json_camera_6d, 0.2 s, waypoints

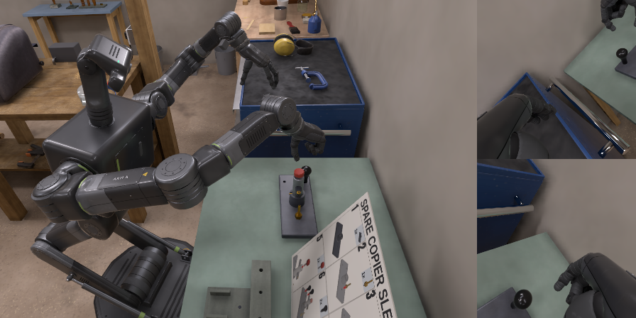R 204 -14 1003, 6 76 65, 93 -28 24, 29, tips 15 16 124, 15 77 125, 7 44 74, -10 41 66, -21 39 60. L 70 -270 1196, 5 77 64, -95 -15 26, 96, tips 15 12 123, 21 -106 124, 4 -106 125, -13 -107 122, -28 -104 102. Base. Camera 1617, -6 -77 -64
{"right": {"position": [0.204, -0.014, 1.003], "rotation": [-0.369, -0.583, 0.724, 0.927, -0.285, 0.243], "gripper": 0.029, "thumb": [0.015, 0.016, 0.124], "index": [0.015, 0.077, 0.125], "middle": [0.007, 0.044, 0.074], "ring": [-0.010, 0.041, 0.066], "little": [-0.021, 0.039, 0.060]}, "left": {"position": [0.070, -0.270, 1.196], "rotation": [-0.298, 0.620, -0.726, -0.953, -0.151, 0.262], "gripper": 0.096, "thumb": [0.015, 0.012, 0.123], "index": [0.021, -0.106, 0.124], "middle": [0.004, -0.106, 0.125], "ring": [-0.013, -0.107, 0.122], "little": [-0.028, -0.104, 0.102]}, "base": [0.000, 0.000, 0.000]}

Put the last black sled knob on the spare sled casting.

{"right": {"position": [0.186, -0.005, 0.949], "rotation": [-0.293, -0.603, 0.742, 0.954, -0.237, 0.185], "gripper": 0.028, "thumb": [0.015, 0.016, 0.124], "index": [0.015, 0.076, 0.125], "middle": [0.006, 0.044, 0.073], "ring": [-0.010, 0.041, 0.065], "little": [-0.021, 0.039, 0.060]}, "left": {"position": [0.070, -0.270, 1.195], "rotation": [-0.297, 0.622, -0.725, -0.953, -0.150, 0.262], "gripper": 0.096, "thumb": [0.015, 0.012, 0.123], "index": [0.021, -0.106, 0.124], "middle": [0.004, -0.106, 0.125], "ring": [-0.013, -0.107, 0.122], "little": [-0.028, -0.104, 0.102]}, "base": [0.000, 0.000, 0.000]}
